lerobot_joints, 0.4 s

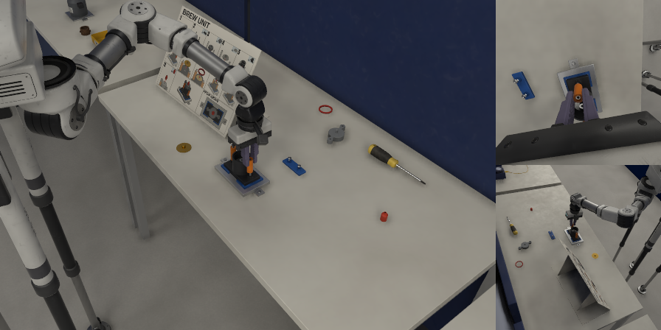R joints -54 101 103 113 85 74 17, 692 -7 93, 0 0 -100, -96 -27 0, 15. Torso joints 673. Base. Camera 345 -983 988, 25 71 -66, 94 -33 0
{"j1.pos": -54.0, "j2.pos": 100.7, "j3.pos": 102.8, "j4.pos": 113.5, "j5.pos": 85.0, "j6.pos": 74.2, "j7.pos": 16.8, "grip.pos": 14, "t1.pos": 672.9, "forward.pos": 0.0, "left.pos": 0.0, "turn_left.pos": 0.0}

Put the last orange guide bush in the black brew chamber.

{"j1.pos": -53.6, "j2.pos": 99.7, "j3.pos": 104.2, "j4.pos": 113.2, "j5.pos": 86.5, "j6.pos": 73.3, "j7.pos": 16.4, "grip.pos": 0, "t1.pos": 672.9, "forward.pos": 0.1, "left.pos": 0.1, "turn_left.pos": 0.0}
